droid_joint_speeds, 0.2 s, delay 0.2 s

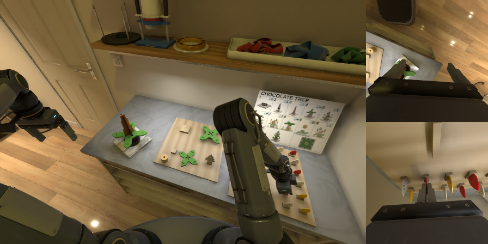R joints -23 61 -76 123 29 14 57, 277 -485 906, -20 -53 -82, 93 -36 1, 2. L joints 4 11 -25 78 -13 82 -27, 400 463 1164, 0 0 -100, 0 100 0, 110. Torso joints 569. Base. Camera 54 -1 1585, 70 -2 -71, -3 -100 0

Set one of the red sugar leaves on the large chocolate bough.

[-0.06, -0.04, -0.09, 0.01, -0.04, 0.06, -0.02, 0.96, 0.00, 0.00, 0.00, 0.00, 0.00, 0.00, 0.00, 0.00, 0.000, 0.000, 0.000, 0.00]
